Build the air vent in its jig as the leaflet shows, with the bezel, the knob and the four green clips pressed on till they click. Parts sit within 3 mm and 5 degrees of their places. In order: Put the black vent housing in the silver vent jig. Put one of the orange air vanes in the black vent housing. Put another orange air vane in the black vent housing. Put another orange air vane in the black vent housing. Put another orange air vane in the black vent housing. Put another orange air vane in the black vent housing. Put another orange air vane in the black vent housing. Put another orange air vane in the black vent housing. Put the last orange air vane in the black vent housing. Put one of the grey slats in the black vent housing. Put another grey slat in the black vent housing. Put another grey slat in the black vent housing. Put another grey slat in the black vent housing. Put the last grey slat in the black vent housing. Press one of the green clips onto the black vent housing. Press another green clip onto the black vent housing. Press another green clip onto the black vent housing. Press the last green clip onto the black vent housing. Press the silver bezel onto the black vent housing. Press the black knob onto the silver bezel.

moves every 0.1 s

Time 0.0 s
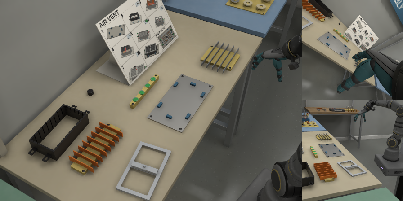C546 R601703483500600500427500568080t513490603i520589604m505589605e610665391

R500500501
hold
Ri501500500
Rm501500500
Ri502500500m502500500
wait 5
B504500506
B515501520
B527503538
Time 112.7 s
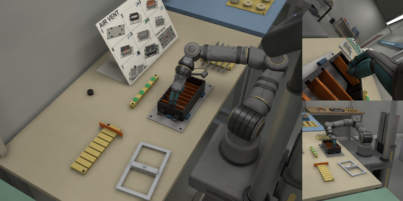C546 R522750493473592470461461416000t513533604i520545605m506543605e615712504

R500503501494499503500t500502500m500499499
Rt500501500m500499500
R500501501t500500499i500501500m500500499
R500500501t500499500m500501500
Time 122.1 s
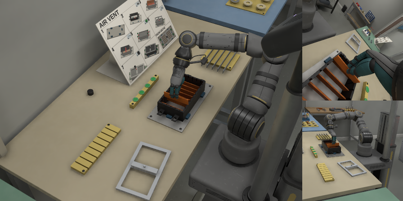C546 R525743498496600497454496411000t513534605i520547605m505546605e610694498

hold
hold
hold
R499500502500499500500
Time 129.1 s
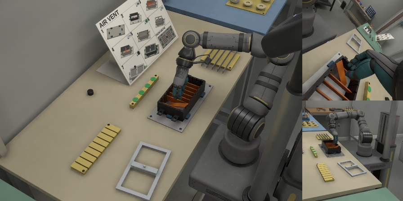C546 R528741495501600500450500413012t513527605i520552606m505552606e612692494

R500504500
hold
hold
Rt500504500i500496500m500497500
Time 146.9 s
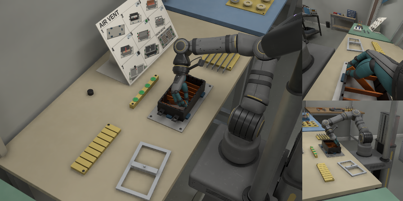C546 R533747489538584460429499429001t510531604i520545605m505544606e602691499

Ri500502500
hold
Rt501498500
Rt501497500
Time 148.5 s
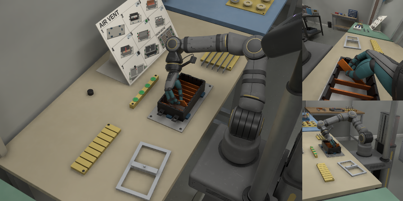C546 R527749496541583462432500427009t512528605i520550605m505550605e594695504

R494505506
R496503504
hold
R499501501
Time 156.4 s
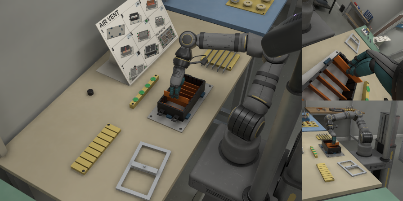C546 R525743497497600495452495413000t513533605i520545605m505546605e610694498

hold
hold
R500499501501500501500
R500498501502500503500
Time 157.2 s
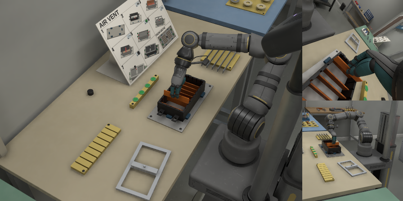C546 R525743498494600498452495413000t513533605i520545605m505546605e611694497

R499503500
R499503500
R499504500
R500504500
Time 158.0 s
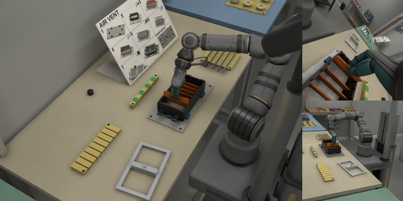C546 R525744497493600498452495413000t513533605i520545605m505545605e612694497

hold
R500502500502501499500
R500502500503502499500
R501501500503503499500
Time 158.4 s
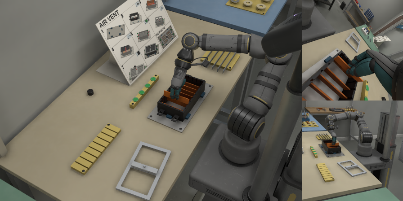C546 R525744497493600499451496413000t513533605i520545605m505545605e612694496

R501502501
hold
R500503500
R499502500
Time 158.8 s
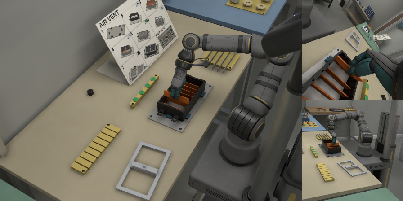C546 R526744498494600501449498414000t513534605i520544604m505545604e612693495

R499503500
hold
hold
hold
R498500499506500497500
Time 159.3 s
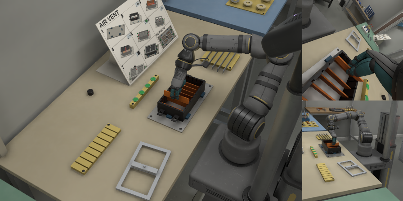C546 R525745498494600501449498414000t513533605i520544605m505545604e612693496

R498498498511500494500t501507497m500499500
R497497497511501494500
R498498499
R499498500503502498500
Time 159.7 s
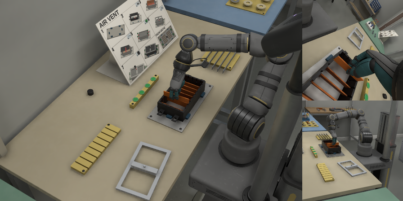C546 R525744497499599511449509415000t513533605i520544605m505546605e610689493

hold
hold
R499499500500501500500
hold
hold
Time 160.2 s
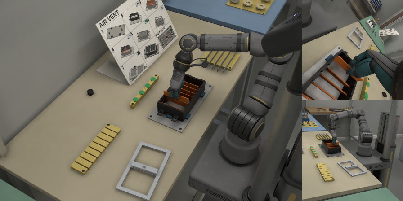C546 R525744497500599512447510416000t513533605i520544605m505546605e610688492

hold
R500500501497502503500
R500499501495503506500i499498500m500497499
R500499501495504507500
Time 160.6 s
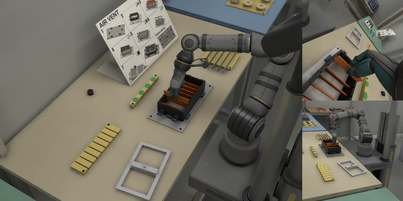C546 R525744497498600509446507416000t513533605i520545605m506546605e612689492

R500500500498503505500
R500501499
R500502499500501501500
R499503499500501501500
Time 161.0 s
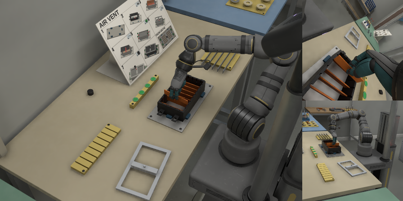C546 R525744497493599508443503418000t513533604i520545606m506546605e614691492

R499503500
R499503500
R499503500
hold
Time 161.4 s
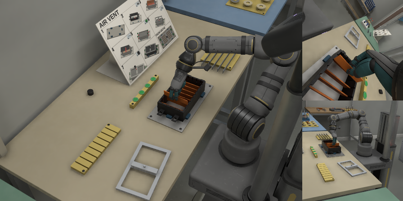C546 R525745497493599508443502418000t513534604i520545606m506546605e614691492

R500503501
R500502501
hold
hold
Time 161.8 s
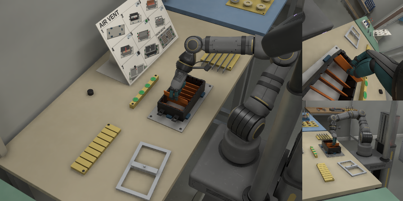C546 R525745497493599508443502418000t513534604i520545606m506546605e614691492

R501500502494500503500
R501498503490500506500
R501498503490499506500
R501498502493497504500
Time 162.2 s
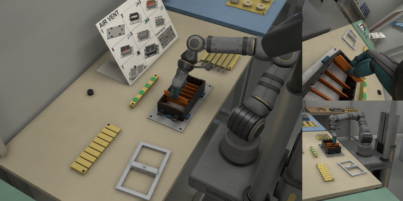C546 R525744497488599500443493418000t513534604i520545606m506546605e616695494

R500498501497495502500
R500498500499494501500
hold
hold
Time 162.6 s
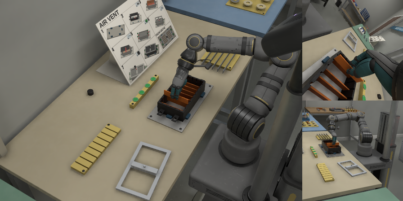C546 R525744497486599497448490415000t513534604i520545606m506546605e616697496

hold
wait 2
R500501501500499500500
R500501501500498500500
R499502501
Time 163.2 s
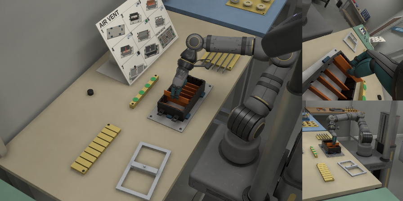C546 R525744497486599497449490415000t513534604i520545606m506546605e616697496

R499503500
R499503500t500506499m499496498
R499503500
hold
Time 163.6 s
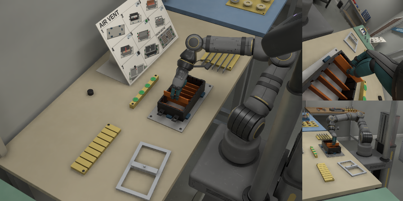C546 R525745497486599497450490414000t512534605i520545606m505546605e615697496

hold
hold
R500502501
R500503500
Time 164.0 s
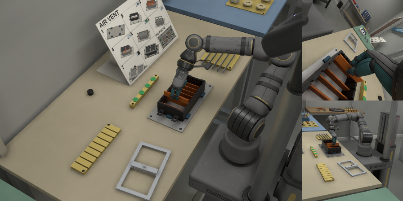C546 R525745497486599497450490414000t512534605i520545606m505546605e615697496

hold
hold
R499503501
hold
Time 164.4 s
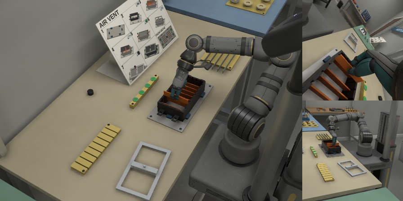C546 R525745497486599497450490414000t512534605i520545606m505546605e615697496

hold
hold
R500499500
R500497500
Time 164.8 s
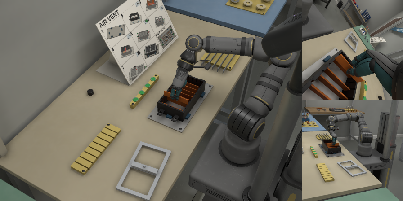C546 R525745497486599497450490414000t512534605i520545606m505546605e615697496

R500497500
hold
R500498501
R500498501500499500500
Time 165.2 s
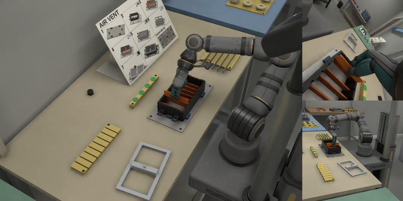C546 R525744497486599497450490414000t512533605i520545606m505545605e616697496

hold
hold
R499500500
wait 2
R499501501500499500500
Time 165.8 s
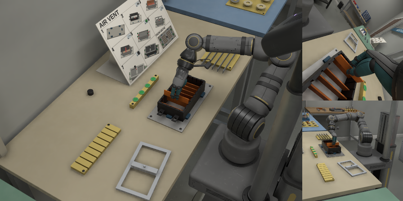C546 R525744497486599497450490414000t512533605i520545606m505545605e615697496

hold
R499502501
R499503500
hold
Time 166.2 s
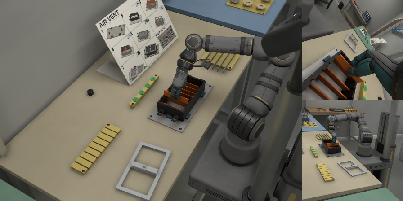C546 R525744498486599497451490413000t512533605i520545606m505545605e615697497

R500503500
hold
hold
hold
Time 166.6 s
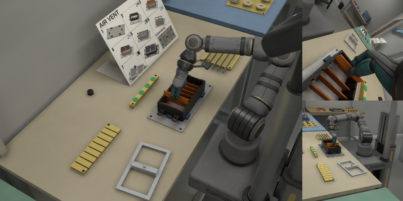C546 R525745497486599497451490413000t512534605i520545606m505545605e615697497

R500502500
R501502500
Rt501506498i499496498m500498499
hold
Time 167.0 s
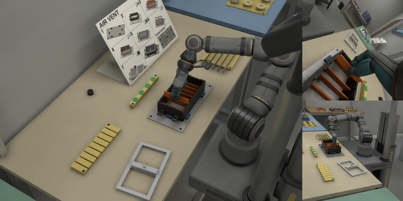C546 R526746497486599497451490413000t512533605i519545605m505546605e615698497

R500502500
hold
R499502500500500501500
R499502500
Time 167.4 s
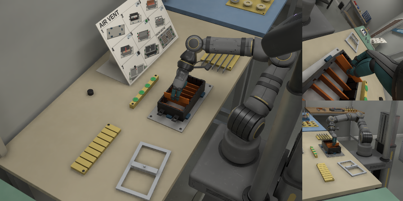C546 R526746497486599497451490413000t512533605i519545605m505546605e616698497

R499502500501500501500
hold
hold
hold
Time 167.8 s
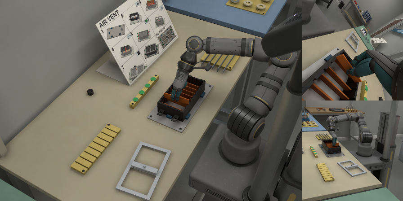C546 R525746497485599498451491413000t512533605i519545605m505546605e616698497

R498500501
R497500502500501500500
R497500501500502500500
R498500500500503501500t501507498i500498500m500497499
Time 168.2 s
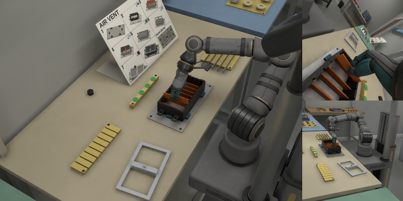C546 R525747498485599498450491414000t513535604i519544605m505545605e616698497

R499500500501502502500
R500499500502500504500t500505498i500498499
R501499500503499505500
R502499499503499506500m500497499
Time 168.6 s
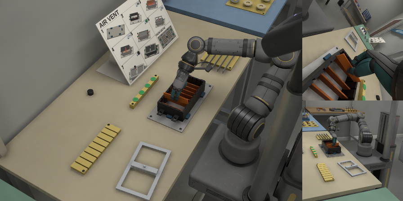C546 R525746497481598500450491414000t513536604i520544605m505545605e617698496

hold
hold
R500500500
hold
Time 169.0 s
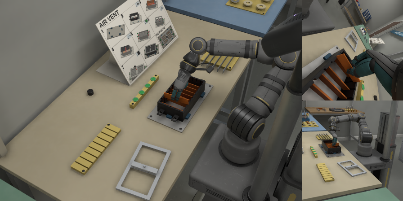C546 R525746497478598502451490413000t512534604i520545605m506545606e619699495

hold
R500496500
R500492500
R500489500
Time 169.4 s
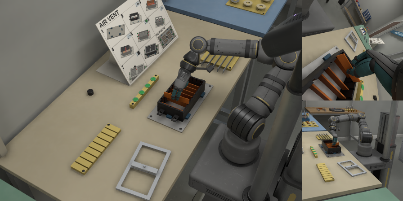C546 R525745497478598501451490414000t512534605i520545605m506545606e619699495

R499489501501500501500
R500492501502500503500
R500496501503500505500
R501499500504500507500
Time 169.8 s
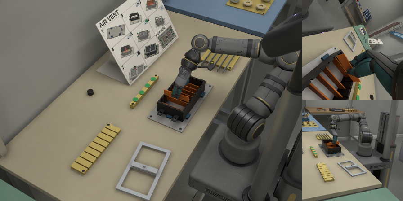C546 R525742497475597504451491413000t512534605i520545605m506545606e620699494

R500501500504500508500
R500502500503500506500
R500503500
Rt501507498m499495497
